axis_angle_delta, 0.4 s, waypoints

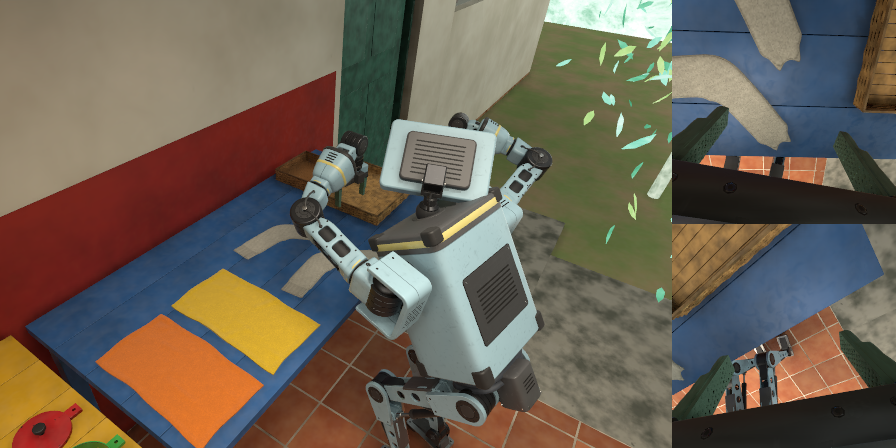R 396 -457 186, 7 17 -98, -16 -97 -18, 110. L 488 -33 203, 0 0 -100, 0 -100 0, 110. Base. Camera -439 1012 1090, 56 -59 -59, -70 -71 5

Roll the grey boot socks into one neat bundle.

right position: 0.3 0.7 -1.3; rotation: 0.91 -0.09 -0.40 9.3
left position: 0.0 0.0 0.0; rotation: 0.86 0.39 -0.32 0.1
base: 0.0 0.0 0.0
